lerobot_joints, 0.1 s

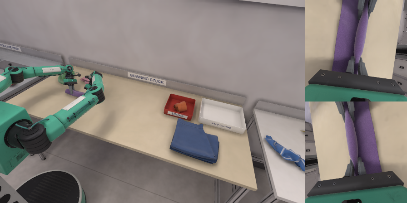R joints 90 12 -105 48 -46 89 -52, 691 -41 26, -43 38 -82, 88 -3 -47, 12. L joints 91 15 -107 47 -46 93 -60, 696 100 25, -46 -34 -82, -88 4 47, 11. Torso joints 530. Base. Camera -236 -860 901, 76 18 -62, 29 -96 7
{"right_j1.pos": 90.2, "right_j2.pos": 11.6, "right_j3.pos": -104.9, "right_j4.pos": 47.6, "right_j5.pos": -46.2, "right_j6.pos": 88.7, "right_j7.pos": -51.5, "right_grip.pos": 11, "left_j1.pos": 90.9, "left_j2.pos": 15.1, "left_j3.pos": -107.1, "left_j4.pos": 46.5, "left_j5.pos": -46.2, "left_j6.pos": 92.9, "left_j7.pos": -59.5, "left_grip.pos": 10, "t1.pos": 530.3, "forward.pos": 0.0, "left.pos": 0.0, "turn_left.pos": 0.0}

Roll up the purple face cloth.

{"right_j1.pos": 88.6, "right_j2.pos": 10.3, "right_j3.pos": -104.4, "right_j4.pos": 44.5, "right_j5.pos": -43.2, "right_j6.pos": 95.0, "right_j7.pos": -50.1, "right_grip.pos": 8, "left_j1.pos": 89.4, "left_j2.pos": 13.7, "left_j3.pos": -106.8, "left_j4.pos": 43.4, "left_j5.pos": -43.3, "left_j6.pos": 99.5, "left_j7.pos": -57.8, "left_grip.pos": 8, "t1.pos": 530.3, "forward.pos": 0.0, "left.pos": 0.1, "turn_left.pos": 0.0}
